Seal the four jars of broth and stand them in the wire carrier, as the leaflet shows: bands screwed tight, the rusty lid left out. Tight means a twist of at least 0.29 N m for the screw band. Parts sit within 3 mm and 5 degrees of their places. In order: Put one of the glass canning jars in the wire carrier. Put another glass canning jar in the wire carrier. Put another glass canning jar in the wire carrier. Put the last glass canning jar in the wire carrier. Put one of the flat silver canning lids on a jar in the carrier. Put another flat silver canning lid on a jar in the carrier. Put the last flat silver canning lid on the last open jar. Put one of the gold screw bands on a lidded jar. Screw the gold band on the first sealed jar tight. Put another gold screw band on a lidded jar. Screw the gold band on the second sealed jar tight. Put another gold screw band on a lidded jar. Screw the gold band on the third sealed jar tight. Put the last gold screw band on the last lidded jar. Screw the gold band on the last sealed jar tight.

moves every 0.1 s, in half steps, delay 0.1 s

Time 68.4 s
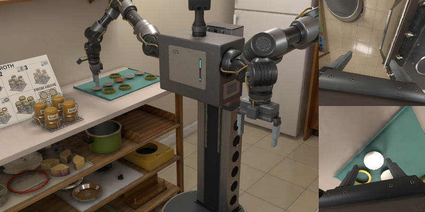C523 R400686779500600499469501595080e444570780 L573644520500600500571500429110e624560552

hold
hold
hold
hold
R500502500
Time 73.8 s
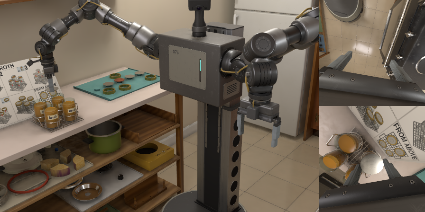C523 R357663700500600500469500595064e410567729 L573644520500600500571500429110e624560552

R489494478
hold
hold
hold
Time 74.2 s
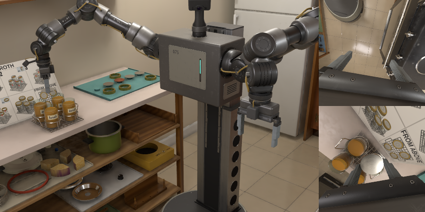C523 R355662696500600500469500595064e409567723 L573644520500600500571500429110e624560552

hold
R490506484
R481512467
R471520447
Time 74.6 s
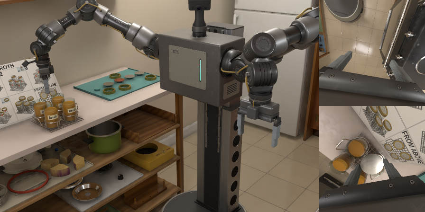C523 R354662694500600500469500595064e409567722 L573644520500600500571500429110e624560552

R467524439
R470528445
R479528459
R489526478
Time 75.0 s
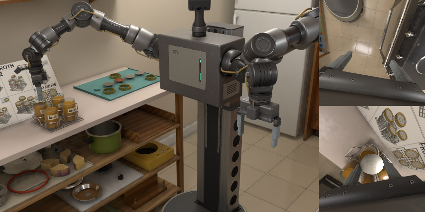C523 R348668683500600500469500595064e405573710 L573644519500600500571500429110e624560552

R496522493
R500514500
hold
R500502500
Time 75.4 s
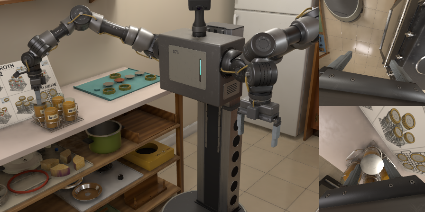C523 R347671681500600500469500595064e403576707 L573644520500600500571500429110e624560552

hold
hold
R500502500500500500512
hold
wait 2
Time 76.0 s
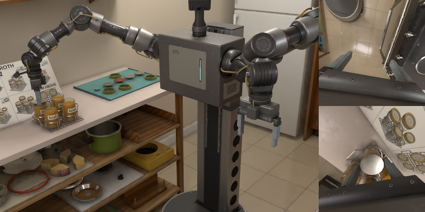C523 R347671681500600500469500595076e403576707 L573644520500600500571500429110e624560552

hold
R500498500
R500488500
R500472502
R507464513
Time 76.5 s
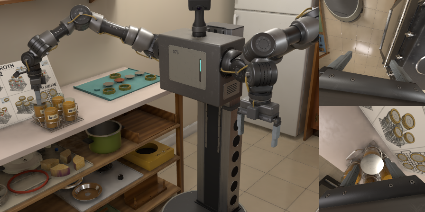C523 R347670681500600500469500595076e403576707 L573644520500600500571500429110e624560552

R519468531
R532478557
R545488581
R552496595500500500504
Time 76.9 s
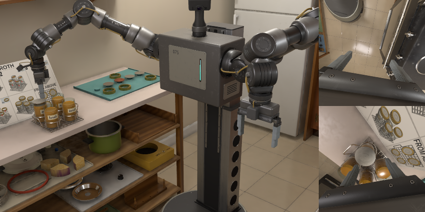C523 R351664689500600500469500595076e406570713 L573644519500600500571500429110e624560552

R555502601
R557506600
R557510600
R557514600
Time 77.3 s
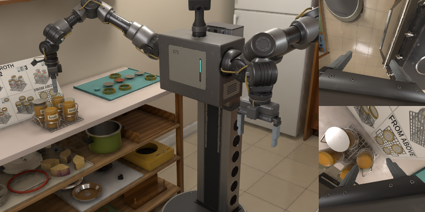C523 R362665709499600499469500595080e412566735 L573644520500600500571500429110e624560552

R557516599
R559518600
R557520600
R557522600
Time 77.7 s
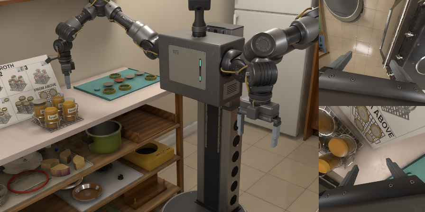C523 R374668728499600499469500595080e421568755 L573644520500600500571500429110e624560552

R557522597
R559522596
R559524598
R559524598
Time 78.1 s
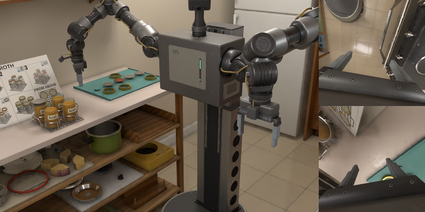C523 R385673748499600499469501595080e432569769 L573644520500600500571500429110e624560552

R559524598
R559524598
R559526598
R559524596
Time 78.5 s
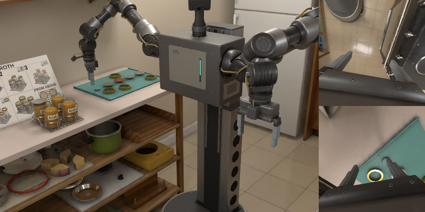C523 R397678767500600499469500595080e443567777 L573644520500600500571500429110e624560552

R559524598
R556522595
R553524591
R544522577
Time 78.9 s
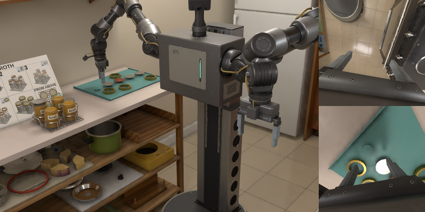C523 R409683787500600499469500595080e452567782 L573644520500600500571500429110e624560552

R534516556
R521510532
R509504514
hold
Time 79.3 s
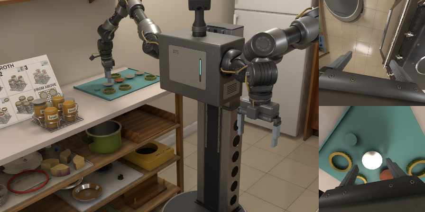C523 R415686797500600499469500595080e456568785 L573644520500600500571500429110e624560552

hold
hold
R498512498
R498524498
R498530498
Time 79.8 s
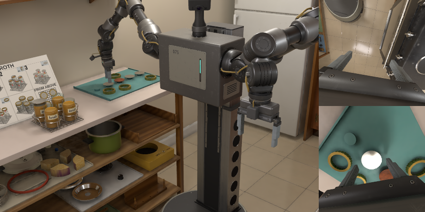C523 R415687797500600500469500595080e456569785 L573644520500600500571500429110e624560552

R498526498
R498518498
hold
hold
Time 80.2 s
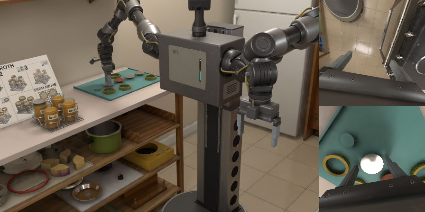C523 R414692797500600500469500595080e453572786 L573644520500600500571500429110e624560552

R502498500500500500482
hold
hold
hold
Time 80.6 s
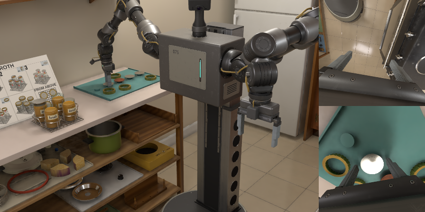C523 R414692797500600500469500595079e453572786 L573644520500600500571500429110e624560552

hold
hold
R500498500
R500488500
R500474500
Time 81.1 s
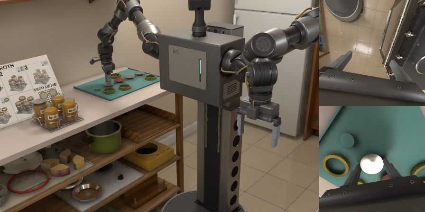C523 R414692797500600500469500595064e453572786 L573644520500600500571500429110e624560552

R500458500
R500448500
R500452500
R502466500
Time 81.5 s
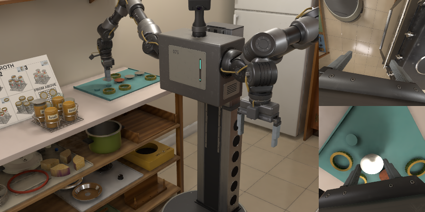C523 R414683797500600500469500595064e456567784 L573644520500600500571500429110e624560552

R500484500
hold
R498500500
hold
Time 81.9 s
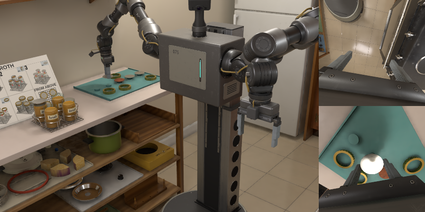C523 R414680797500600500469500595064e457564783 L573644520500600500571500429110e624560552

hold
R494496483
R486492462
R474488432e485494489
R466486413e477496486
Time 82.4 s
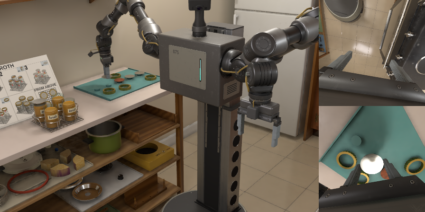C523 R413679793500600500469500595064e457563782 L573644520500600500571500429110e624560552

R460484396
R459484392
R461484388
R459484388
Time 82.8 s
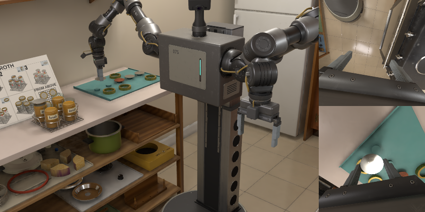C523 R406676774500600500469500595064e451562779 L573644520500600500571500429110e624560552

R459484390
R459484388
R459482388
R459482390
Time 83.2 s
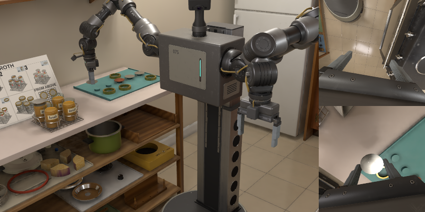C523 R397673752500600500469500595064e441563773 L573644520500600500571500429110e624560552

R457482392
R457482390
R459482388e441500431
R459482388e444492418
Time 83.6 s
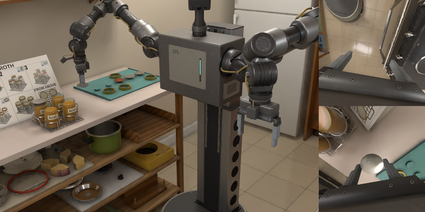C523 R389669730500600500469500595064e429565764 L573644520500600500571500429110e624560552

R459482388
R459484388
R459482390
R459482392
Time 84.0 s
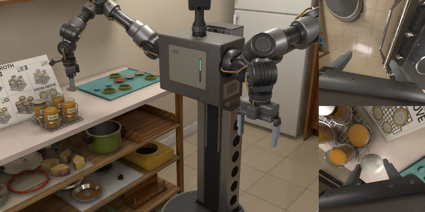C523 R381666708500600500469500595064e419563746 L573644520500600500571500429110e624560552

R460482394
R463484399
R470488423
R479492447e488506453
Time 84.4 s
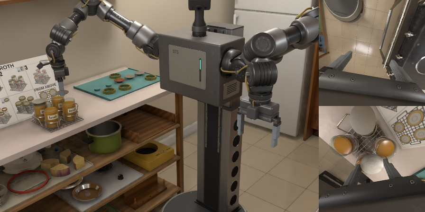C523 R373663687500600500469500595064e413562726 L573644520500600500571500429110e624560552

R490496473e492508481
hold
hold
hold
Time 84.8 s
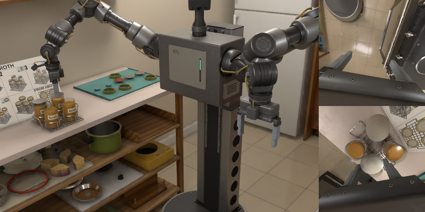C523 R370662679500600500469500595064e411562719 L573644520500600500571500429110e624560552

hold
R493504485e492512489
R485510468e483524475
R479520447e480528451
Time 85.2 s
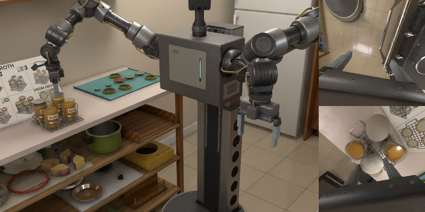C523 R370662678500600500469500595064e411563719 L573644520500600500571500429110e624560552

R477524435e481526437
R480528441
R485526456
R494526479
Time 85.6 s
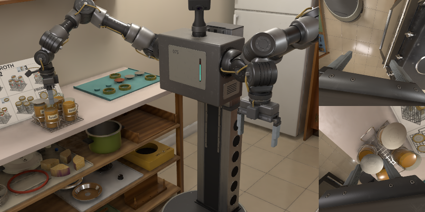C523 R366667667500600500469500595064e407568708 L572644519500600500571500429110e624560552

R497522495
hold
hold
R500502500
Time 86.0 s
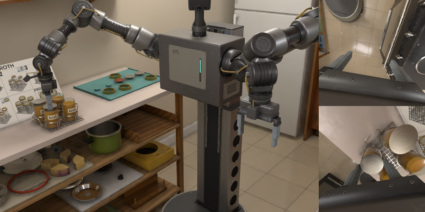C523 R365671665500600500469500595064e406571705 L573644520500600500571500429110e624560552

hold
hold
R500502502500500500512
hold
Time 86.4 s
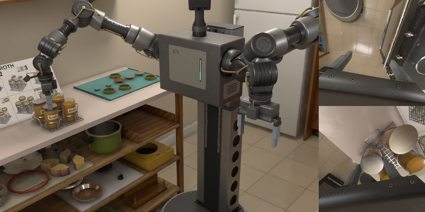C523 R365671665500600500469500595064e405571705 L573644520500600500571500429110e624560552

hold
R500500500
hold
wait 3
R500490502
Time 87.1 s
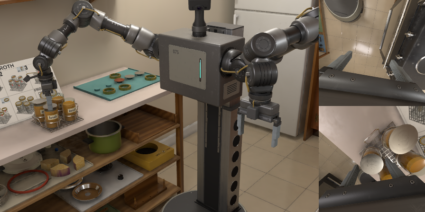C523 R365671665500600500469500595076e405571705 L573644520500600500571500429110e624560552

R500474502
R507466513
R517470533
R529482561
